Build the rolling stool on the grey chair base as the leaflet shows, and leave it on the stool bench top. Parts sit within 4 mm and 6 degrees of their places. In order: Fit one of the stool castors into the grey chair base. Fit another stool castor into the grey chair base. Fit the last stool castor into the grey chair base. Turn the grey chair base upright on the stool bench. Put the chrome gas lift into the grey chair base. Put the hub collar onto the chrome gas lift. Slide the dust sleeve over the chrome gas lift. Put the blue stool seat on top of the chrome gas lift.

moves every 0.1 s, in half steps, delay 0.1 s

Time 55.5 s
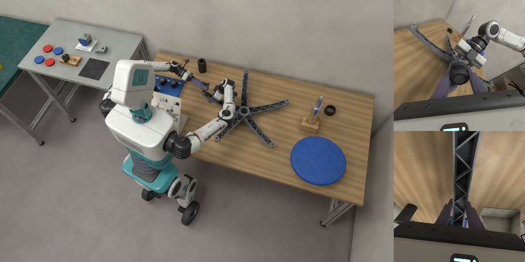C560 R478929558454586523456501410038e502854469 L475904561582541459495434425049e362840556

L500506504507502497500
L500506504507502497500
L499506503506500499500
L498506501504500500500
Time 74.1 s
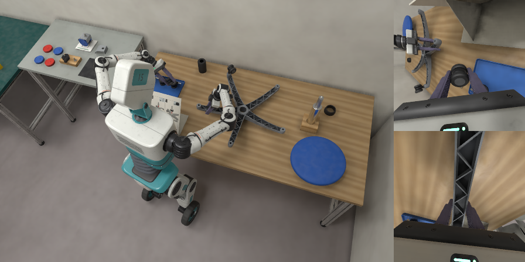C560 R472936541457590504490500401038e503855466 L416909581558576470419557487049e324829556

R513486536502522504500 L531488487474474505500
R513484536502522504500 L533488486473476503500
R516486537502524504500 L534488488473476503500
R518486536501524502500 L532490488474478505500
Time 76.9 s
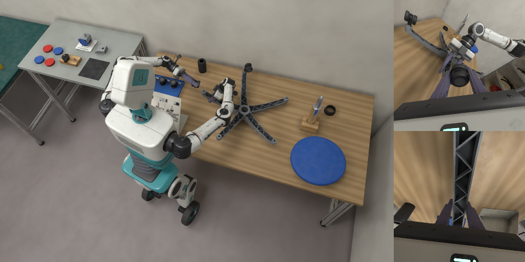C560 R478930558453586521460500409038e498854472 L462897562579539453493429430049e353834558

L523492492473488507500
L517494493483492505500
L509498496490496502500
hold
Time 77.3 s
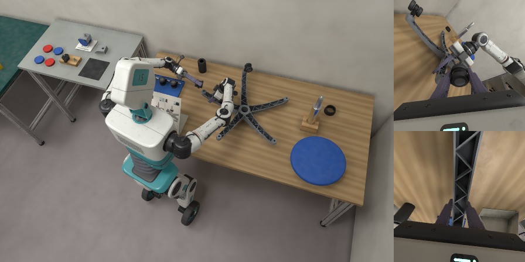C560 R478930558453586521460500409038e498854472 L467895560581534452503416446049e356836558

L500498500498500501500
hold
hold
L502500499
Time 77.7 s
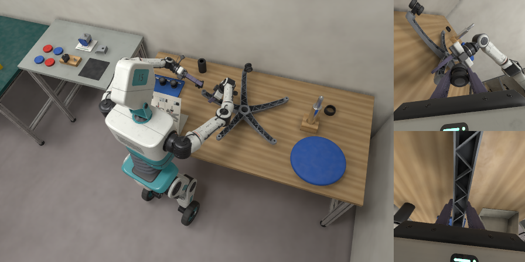C560 R478930558453586521460500409038e498854472 L467895560581533452504415447049e356836558

L506500498498500501500
L512502497496500502500
L518504497492498501500
L524508496490498502500
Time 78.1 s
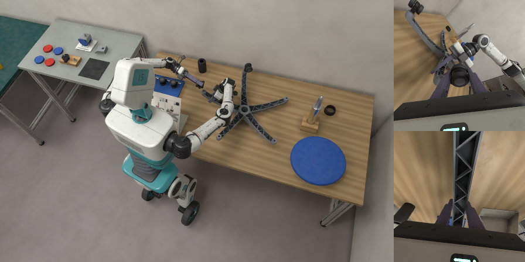C560 R478930558453586521460500409038e498854472 L468896560581533451504414449049e358836557

L526510495492498501500
L524510496494498501500
L518512497
L510508498498500501500
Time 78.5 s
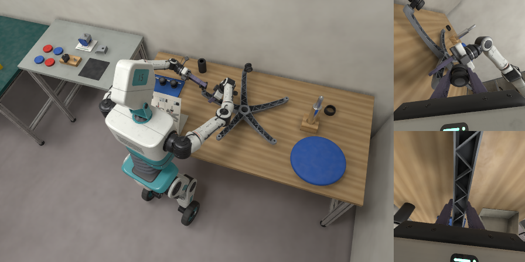C560 R478930558453586521460500409038e498854472 L474898559581531450506411454049e364840556

L504504500
L502502499
hold
hold
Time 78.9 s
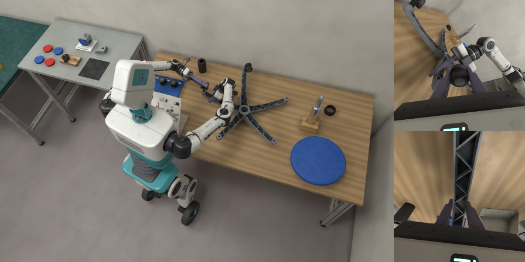C560 R478930558453586521460500409038e498854472 L475899559581531450506411455049e366842555

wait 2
L497502499
L497504499
L497506499
L498506501
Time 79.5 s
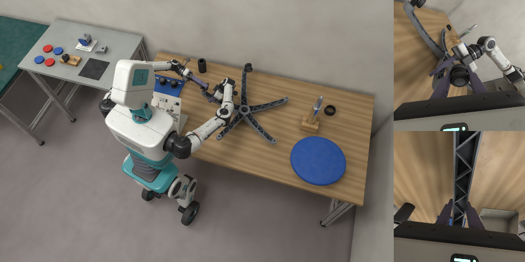C560 R478930558453586521460500409038e498854472 L475900559581531450506411455049e366842555

L499506503502500499500
R504496500 L500506504506502499500
L501504506508502499500
L500504511510502498500
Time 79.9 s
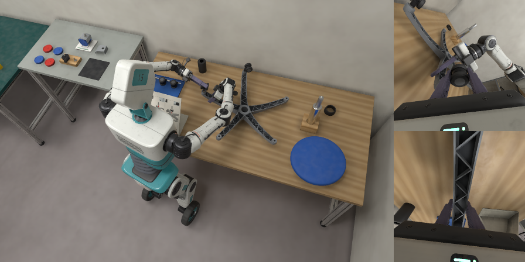C560 R478930558453586521460500409038e498854472 L475901560581531450505412453049e367843555

L499504513512500497500
L499504509512502497500
L499504509513502499500
L499506509514502498500
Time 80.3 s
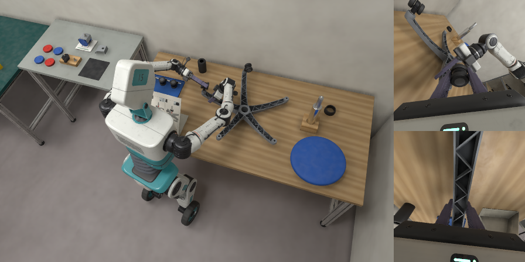C560 R478930558453586521460500409038e498854472 L475902562581533452502416445049e367844554

L499506507514502498500
L498506505514502498500
L500506504516502497500
L499506503515504496500
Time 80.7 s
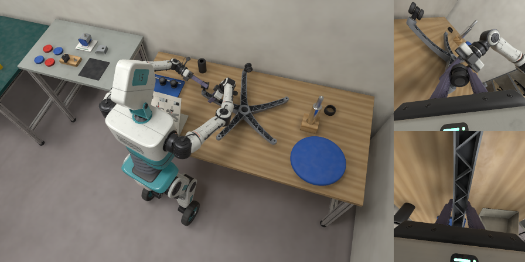C560 R478930558453586521460500409038e498854472 L476904564581537455500423436049e367843555

L497504503515504496500
L497506503516504497500
L498504501516502497500
L498504501514502498500
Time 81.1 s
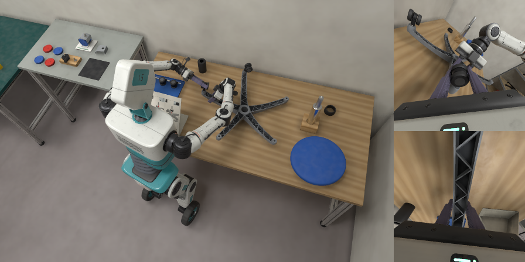C560 R478930558453586521460500409038e498854472 L476905564581540457496431427049e366842555

L498502501510502498500
hold
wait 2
L497502499
L497506499
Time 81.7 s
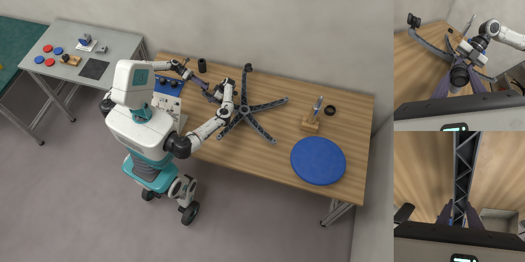C560 R478930558453586521460500409038e498854472 L475906565581541459494436423049e365842555

L496510500
L496508500
L497510499
L497514499
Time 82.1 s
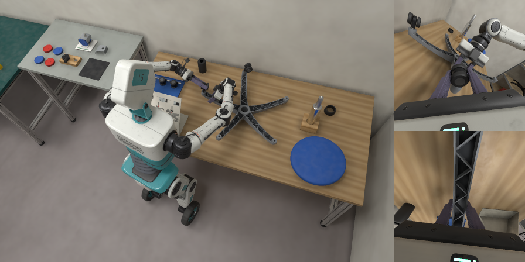C560 R478930558453586520460500408038e498854472 L475907565582541459494436424049e365843555

L495516498
L495518498
L495520498
hold
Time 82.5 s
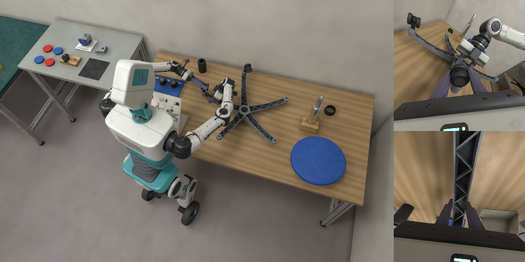C560 R478931558454586520460499409038e498855473 L475908565582540459493436424049e365845555

L495518498
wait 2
L496516500
L497512499
L497508499
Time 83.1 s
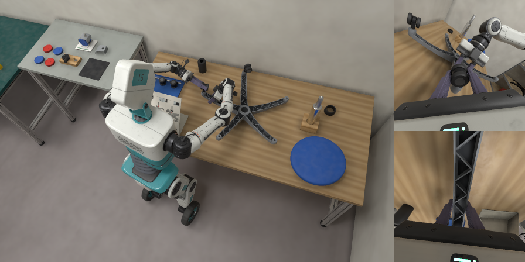C560 R478932558454587520460499408038e498855473 L475909565582540459493436424049e365845555

L497504499
L497500499
L497496499
L497492499
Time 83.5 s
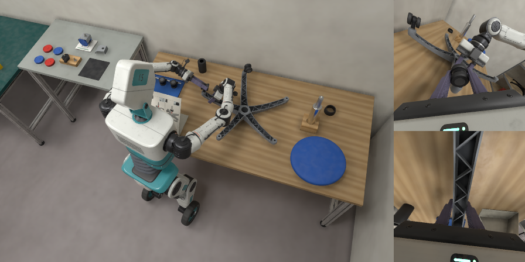C560 R478931558453586520460499409038e498855472 L475908565582541459493436424049e365844555

L497488499
L499490498
L499492498
hold
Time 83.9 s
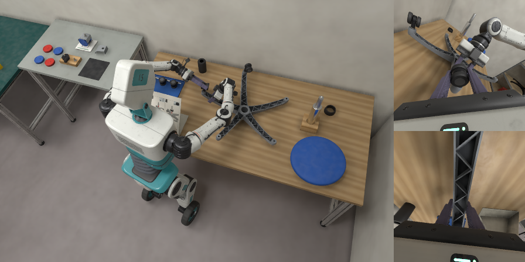C560 R478930558453586521459500409038e499854472 L475907565581542459494436423049e365842555

hold
L498496501500498500517
L497498499
L497500499
L497502499
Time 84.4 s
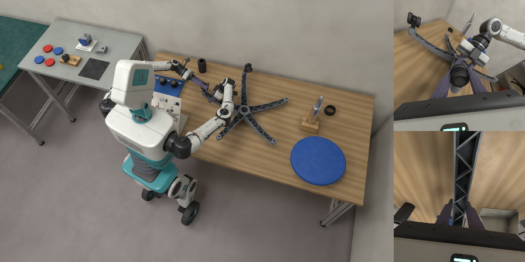C560 R478930558453586521459500409038e498854472 L475907564581542459494436423063e365842555

L498502501
L500502500
hold
hold
hold
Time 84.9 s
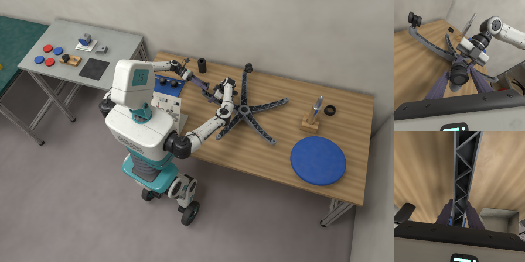C560 R478930559453586521459500409038e498854472 L475907565581542459495436423066e364842555

L496500500
L488498503
L473494507
L458490509e467480510
L450488510
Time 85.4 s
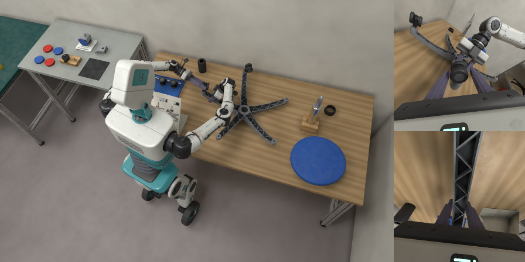C560 R478930559453586521459500409038e498854472 L471906566581542460495436423066e360840557

L450488510500502500500
L456490510508506499500
L464496507514510498500
R504502498 L472500506522512495500
